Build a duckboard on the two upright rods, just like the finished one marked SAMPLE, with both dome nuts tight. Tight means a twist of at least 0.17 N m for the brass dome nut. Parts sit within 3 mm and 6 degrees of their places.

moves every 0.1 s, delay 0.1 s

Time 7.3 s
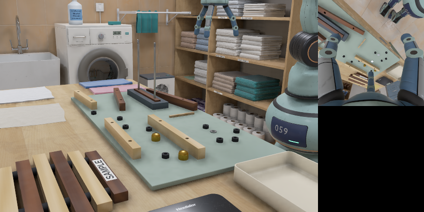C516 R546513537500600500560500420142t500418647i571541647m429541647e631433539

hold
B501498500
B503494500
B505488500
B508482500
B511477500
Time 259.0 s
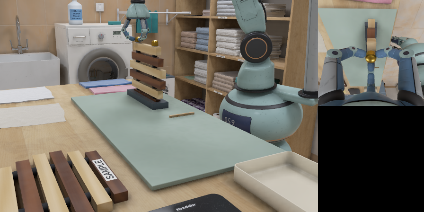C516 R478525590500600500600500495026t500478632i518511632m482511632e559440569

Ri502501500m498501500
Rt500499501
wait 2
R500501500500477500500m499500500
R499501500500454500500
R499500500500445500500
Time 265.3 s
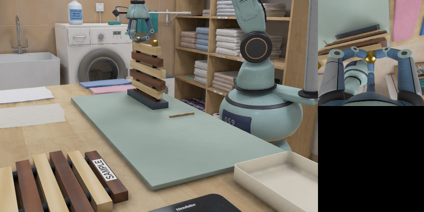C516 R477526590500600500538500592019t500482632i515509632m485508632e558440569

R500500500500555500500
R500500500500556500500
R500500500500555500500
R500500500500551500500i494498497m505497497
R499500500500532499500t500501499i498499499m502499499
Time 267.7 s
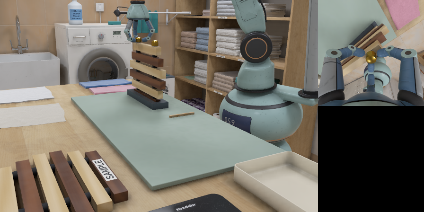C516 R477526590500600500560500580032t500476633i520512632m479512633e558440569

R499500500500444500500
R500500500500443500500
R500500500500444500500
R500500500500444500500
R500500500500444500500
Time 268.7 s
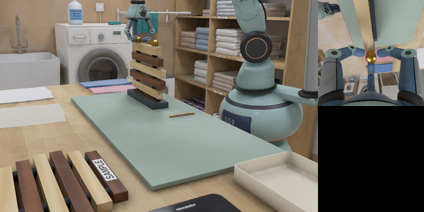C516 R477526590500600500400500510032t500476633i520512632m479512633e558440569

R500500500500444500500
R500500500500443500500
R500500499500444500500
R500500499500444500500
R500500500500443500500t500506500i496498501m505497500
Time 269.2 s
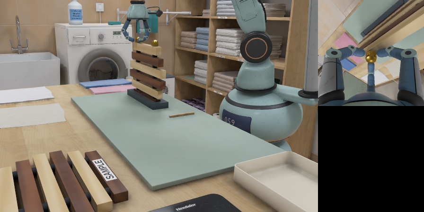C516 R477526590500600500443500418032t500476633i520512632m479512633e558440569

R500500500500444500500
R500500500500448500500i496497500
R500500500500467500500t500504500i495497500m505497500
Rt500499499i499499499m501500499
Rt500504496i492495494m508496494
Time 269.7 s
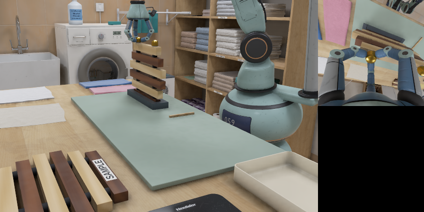C516 R477526590500600500530500405022t500481633i517510633m483509633e558440569

R500500500500500500500t500510493i486491489m514492489
Rt500514491i481489485m518489485
Rm517490487
hold
Rt500512492i483489486
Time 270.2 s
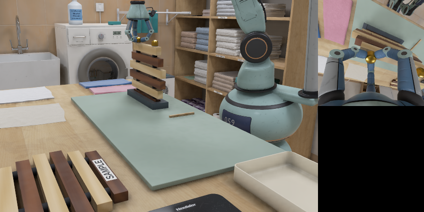C516 R477526590500600500532500405019t500482632i515509632m485508632e558440569

R500498500m518490486
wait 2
R500498500500522500500
R500498500500544500500
R500498501500552500500
R500498501500552500500
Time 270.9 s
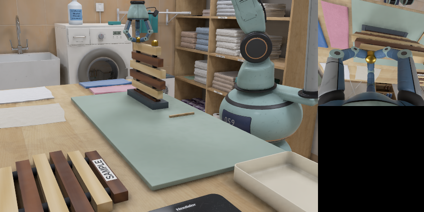C516 R477526590500600500500500400019t500482632i515509632m485508632e558440569

R500498501500552500500
R500498500500552500500
R500498500500552500500
R500498500500552500500
R500498500500552500500
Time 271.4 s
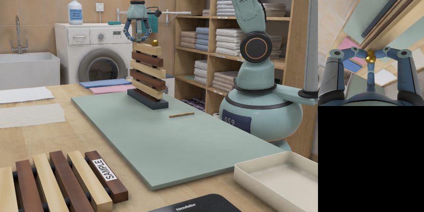C516 R477526590500600500417500444019t500482632i515509632m485508632e558440569

R500498500500552500500
R500498500500552500500
R501499500500552500500
R501499500500553500500
R501499500500551500500
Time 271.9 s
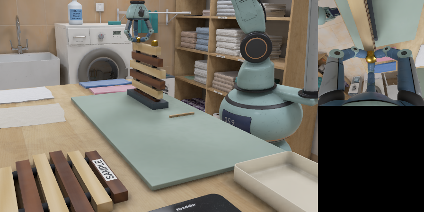C516 R477526590500600500407500537019t500482632i516508632m486509632e558440569

R500499500500540500500m516488486
R501498500500528501500
R501498500500522501500i480494486m514485487
R501499500500521500500
R500499500500521500500
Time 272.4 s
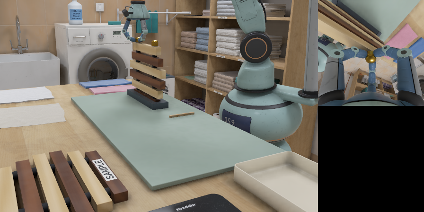C516 R478526590500600500452500588019t500482632i517505632m487511632e559440569

R500499499500521500500i479495486m513484487
R500498499500521500500
R500498499500521500500
R500499500500521500500i479496485m513484486
R500498500500521500500
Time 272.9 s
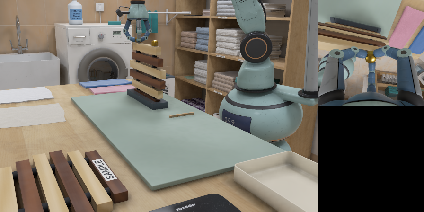C516 R477526590500600500489500599019t500482632i517505632m487510632e558440569

R500498500500522500500
R500498500500522500500
R500499500500522500500i479497485m513483486
R500499500500521500500
R501498500500521500500
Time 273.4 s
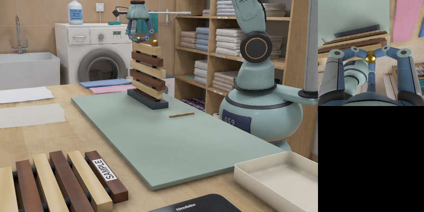C516 R477526590500600500528500596019t500482632i516506632m487510632e558440569

R501498500500522500500
R500498500500522500500i478498485m512482485
R500498500500522500500
R500498500500522500500
R501499500500522500500
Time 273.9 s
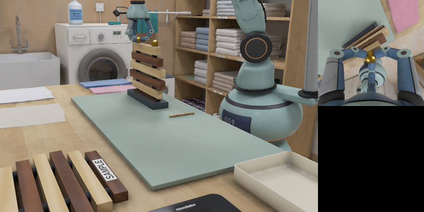C516 R477526590500600500563500578019t500481632i515508632m486510632e558440569

R501499499500522500500t500515490i483493488m512480485
R500499500500520500500i486490489m513484487
R500499500500513500500
Ri485491488m515489488
hold
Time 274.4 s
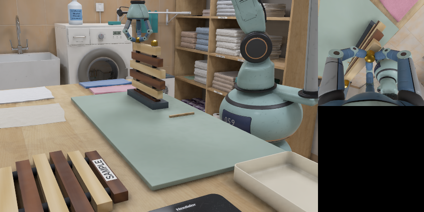C516 R478526590500600500585500552019t500480633i513511631m484504632e558440569

hold
R500500500500508500500i485490488m515489488
R500500500500516500500
R500500500500519500500
R499500501500519500500
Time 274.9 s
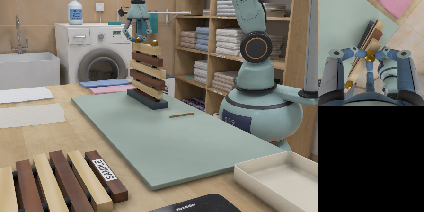C516 R478526590500600500591500542019t500480633i514510632m485506632e559440569

R499500501500519500500
R499501501500520500500
R499500501500519500500
R499500501500518500500
R499500501500511500500
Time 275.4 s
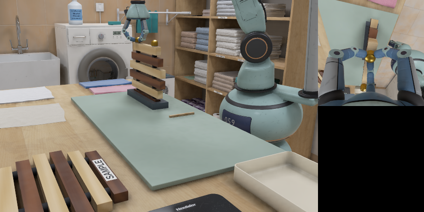C516 R478526590500600500600500508019t500481632i515507632m485507632e558440569

hold
hold
R499500501500501501500t500511493i486495491m512491490
Rt500504497i495498497m504496497
R500500501t500499500i501500500m499500500
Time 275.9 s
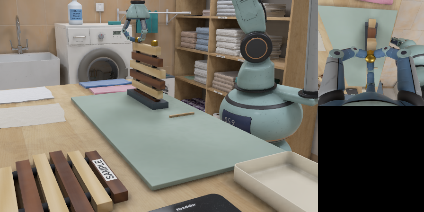C516 R478526590500600500600500499019t500481632i516507632m485508632e558440569

Rt500497500i503502500m497501500
Rt500495500i504503500m496502500
Rt500490501i508506500m491505499
Rt500494500i506505501
Ri503504501m496503500
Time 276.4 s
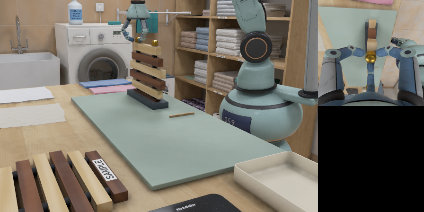C516 R477526590500600500600500498035t500473633i522511632m478512632e559440569

Rt500501500
Ri500501500
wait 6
R500501499
hold
hold
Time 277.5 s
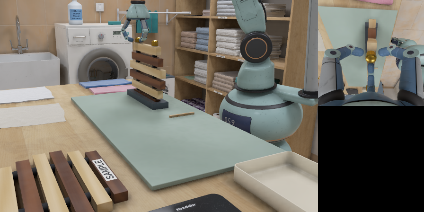C516 R478526590500600500600500498038t500473633i524513633m476514632e559440569

hold
R500486500
R500472498500496500500
R504466491500480500500
R509468484500464499500
R513478477500455499500
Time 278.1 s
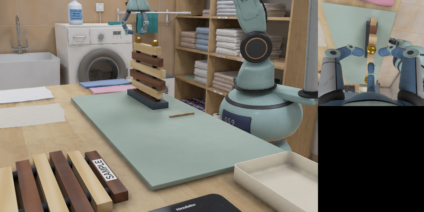C516 R478517588499600500599500511038t500473633i524513633m476514632e562439568

R514490473499452500500
R514497472499451500500
R513501473500452500500
R513504473500451500500
R513507473500451499500
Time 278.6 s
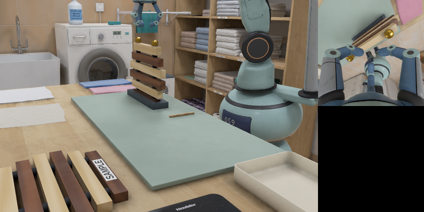C516 R485511575499600500554500584038t500473633i524513633m476514632e571436564

R514510472500451499500
R514513471499452499500
R514515471499456500500
R513517473499463500500
R509520483499477500500
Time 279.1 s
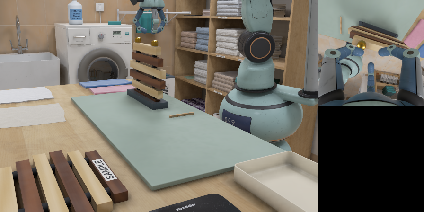C516 R493517559500600500468499595038t500473633i524513633m476514632e578435562

R503521494
R500516499500499500500
R500510500t500505500i496498500m504498500
R500505500
Rt500504500i496498500m504498500
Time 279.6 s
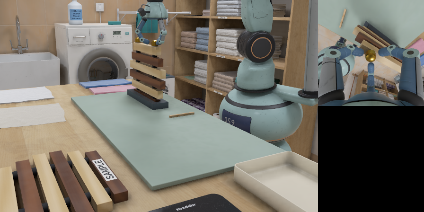C516 R495526555500600500449499586037t500474633i523513633m477513632e577435562

R500500500t500503500i496497500m504498500
Rt500503500i496497500m504498500
Rt500503500i496498500m504498500
Rt500504499i495498500m504497500
Rt500499499i500500499m504497500
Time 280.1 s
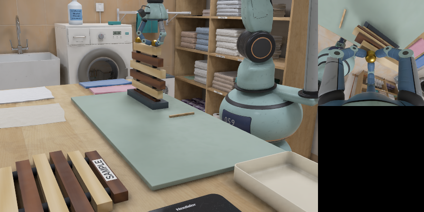C516 R495526555500600500449500586023t500480633i517509633m483510632e577435562

Rt500502498i496498497m503498498
Rt500507495i489494492m510495493
Rt500511494i485492490m513493490
Rm512493491
Rt500509495
Rt500510494i485491490m514492490
Rt500512493i483490488m515491488
R500499500500501500500t500513492i482489486m517490486
R500499500500508500500
R500499500500515500500
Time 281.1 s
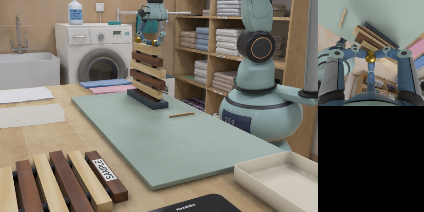C516 R495526555500600500451500587019t500482632i515508632m486509632e577435562

R500500500500518500500m516489486
R500500499500519500500
R500500499500519500500i480492485m515487486
R500500500500519500500
R501500499500518500500
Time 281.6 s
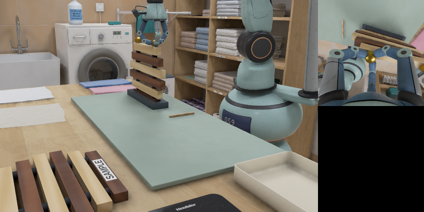C516 R495526555500600500483500598019t500482632i517506632m488512632e577435562

R501500499500517500500i480495486m514484486
R501500499500511500500
Ri479497486m512482485
hold
Ri478498486m512481485
R500500499500502500500
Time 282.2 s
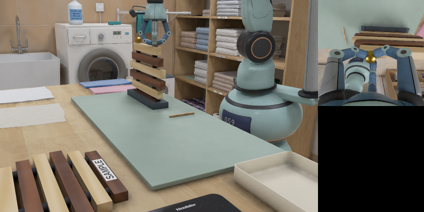C516 R495526555500600500502500600020t500482632i517504632m488513632e577435562

R500500499500509500500i477499486m511480485
R501500500499515500500
R501500500499519500500m511479485
R501500499500519500500
R500500498500519500500i478501486m512476484
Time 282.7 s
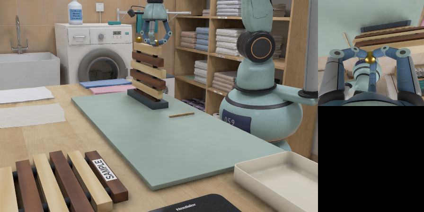C516 R495526555500600500524500597019t500482632i514506632m487514632e577435562

R500500499500519500500i482496487
R501500499500519500500
R501500498500518500500t500515490i486492489m510477484
R500500498500512500500
Ri486494490m508476484
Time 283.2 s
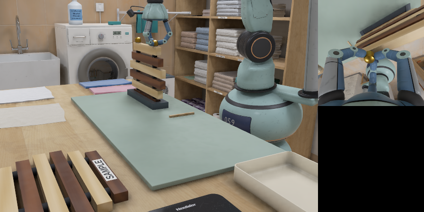C516 R495526555500600500553500585019t500479633i511509631m490513632e577435562

hold
hold
R501500498500508500500
R501500498500516500500
R501500498500519500500i488495491m507475484
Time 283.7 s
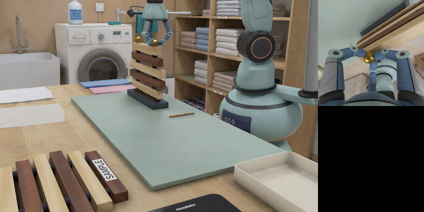C516 R495526555500600500561500579018t500479633i511509631m490513631e577435562

R501500498500519500500
R501500498500519500500t500517489i490494493m506476486
R501499498500519500500
R500499498500519500500t500518488i492495495m505476487
R500500498500518500500
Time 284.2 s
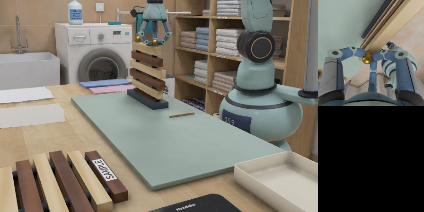C516 R495526555500600500584500554016t500477634i508507630m491512631e577435562

R501500498500511500500
R501500499500504500500t500518487i495498497m504478488
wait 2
Rt500514490i497498498m504484491
Rt500505497i499499499m502495498
Rt500499500i501501500m499500500
Rt500497500i503502500m497501500
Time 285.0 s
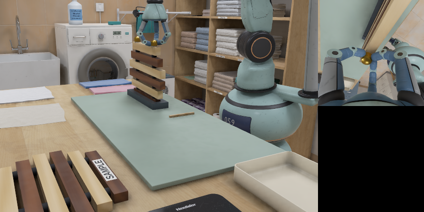C516 R495526555500600500591500541015t500477634i508505629m492512630e577435562

Rt500495500i504502500m494502500
Rt500488501i518510502m481507503
Rt500488503i521512503m482505504
Rt500495500i516509503m487503503
Rt500501499i506503502
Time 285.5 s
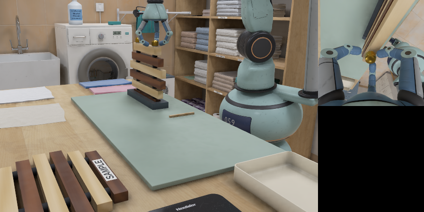C516 R496526554500600500591500541044t500465635i523514632m477517632e577435562

Ri500499501m498499500
Rm499499500
hold
hold
R500484500
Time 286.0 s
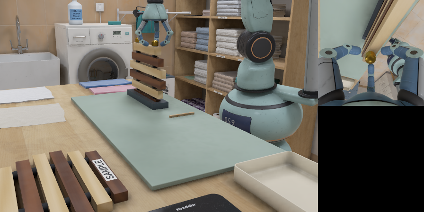C516 R496526555500600500591500541050t500466634i529517634m472516634e577435562

R503466500t500499502i504502505m496502505
R512454501t500497504
R522449503i503502504m497502504
R530450505
R532457505
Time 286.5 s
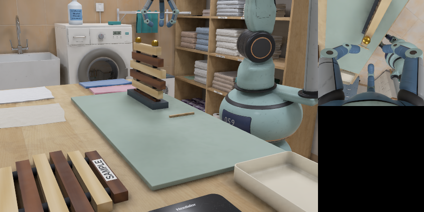C516 R502505555499600500591501542058t500464638i533519639m468519639e586433563

R527470504
R518483503
R509493501t500499501
hold
hold
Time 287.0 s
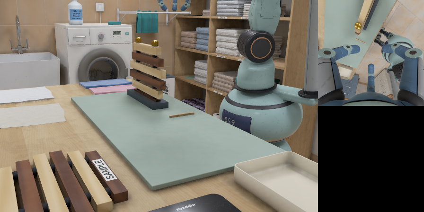C516 R513494557500600500591500541059t500463639i533519639m468519639e599433563

hold
hold
hold
hold
hold
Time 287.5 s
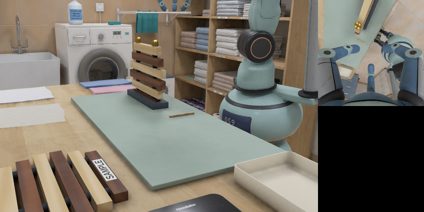C516 R513494557500600500591500542059t500463639i533519639m468519639e599433563

hold
hold
hold
hold
hold
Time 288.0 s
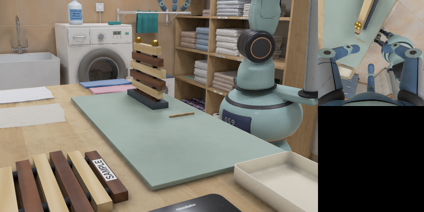C516 R512494557500600500591500542059t500463639i533519639m468519639e599433563

done
